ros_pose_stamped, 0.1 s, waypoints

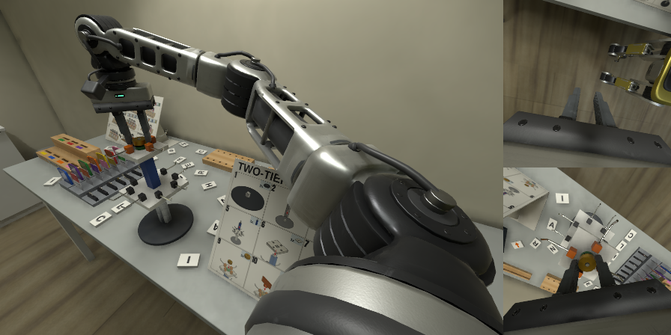R 561 -311 1069, 3 -3 -100, 68 74 0, 31. L 341 124 1076, 1 -17 -98, -100 -5 0, 26. Base. Head -58 33. Camera 87 -75 1272, 45 -71 -54, -85 -53 0
right_pose: {position: {x: 0.5606, y: -0.3109, z: 1.0687}, orientation: {x: 0.363, y: 0.931, z: -0.009, w: 0.022}}
right_gripper: {position: 0.0310}
left_pose: {position: {x: 0.3408, y: 0.1240, z: 1.0759}, orientation: {x: 0.721, y: -0.687, z: 0.063, w: 0.061}}
left_gripper: {position: 0.0258}
base: {forward: 0.0000, left: 0.0000, turn_left: 0.000}
head: {pan: -1.013, tilt: 0.573}

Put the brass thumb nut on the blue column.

right_pose: {position: {x: 0.5610, y: -0.3110, z: 1.0682}, orientation: {x: 0.363, y: 0.931, z: -0.009, w: 0.022}}
right_gripper: {position: 0.0450}
left_pose: {position: {x: 0.3413, y: 0.1241, z: 1.0757}, orientation: {x: 0.721, y: -0.687, z: 0.063, w: 0.061}}
base: {forward: 0.0003, left: 0.0001, turn_left: 0.000}
head: {pan: -1.001, tilt: 0.574}
